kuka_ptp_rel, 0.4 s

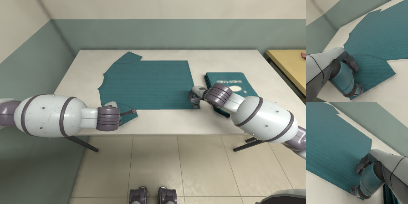R joints 44 58 -44 125 -155 71 -124, 594 -254 824, 0 0 -100, 100 0 0, 44, tips 21 26 153, 30 90 154, 6 90 154. L joints 88 57 -106 138 22 -95 120, 483 207 826, 1 -1 -100, -86 -51 0, 46, tips 21 -25 153, 29 -91 155, 6 -91 155. Torso joints 486. Base. Head 0 56. Camera 183 0 1438, 56 0 -83, 0 -100 0

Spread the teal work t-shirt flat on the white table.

R: PTP_REL {A1 0.00, A2 -0.02, A3 0.01, A4 -0.01, A5 -0.11, A6 -0.06, A7 0.02}
L: PTP_REL {A1 0.94, A2 -0.17, A3 -1.09, A4 -0.04, A5 0.08, A6 0.24, A7 0.59}
L: GRIP(45.7)
SET_torso({t1 -0.9})
